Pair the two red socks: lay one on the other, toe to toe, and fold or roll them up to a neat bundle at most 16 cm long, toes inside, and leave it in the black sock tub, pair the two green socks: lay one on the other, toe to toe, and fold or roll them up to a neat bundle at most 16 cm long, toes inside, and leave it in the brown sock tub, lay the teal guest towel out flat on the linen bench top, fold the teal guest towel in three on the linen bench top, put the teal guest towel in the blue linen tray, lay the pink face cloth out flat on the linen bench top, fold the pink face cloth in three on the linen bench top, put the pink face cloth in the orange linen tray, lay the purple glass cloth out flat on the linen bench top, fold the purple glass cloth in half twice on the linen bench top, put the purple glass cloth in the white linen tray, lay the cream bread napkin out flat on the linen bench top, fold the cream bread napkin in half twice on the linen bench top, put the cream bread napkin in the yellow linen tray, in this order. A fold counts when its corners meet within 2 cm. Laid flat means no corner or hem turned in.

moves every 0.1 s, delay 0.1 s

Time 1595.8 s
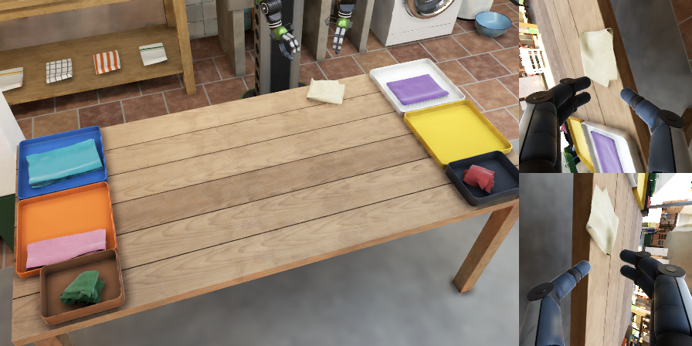C548 R530823726555547431529412463039t500471646i512527646m488527646e457745820 L582821733478565427519576562039t500529645i512472647m488473647e583750846

R500532500e501529499 L500532500e500528499
R500530500e501528500 L500530500e500528500
R500526501e500528501 L500525501e500528501
R500519501e498525502 L500518501e500526502
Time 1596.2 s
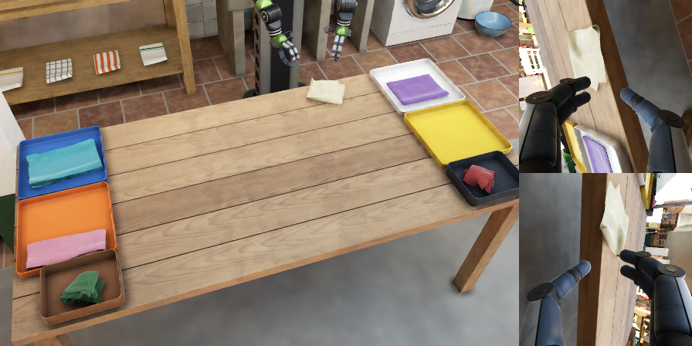C548 R530833725555547431529412463039t500471646i512527646m488527646e457754819 L582831733478565427519576562039t500529645i512472647m488473647e583759846

hold
hold
hold
hold
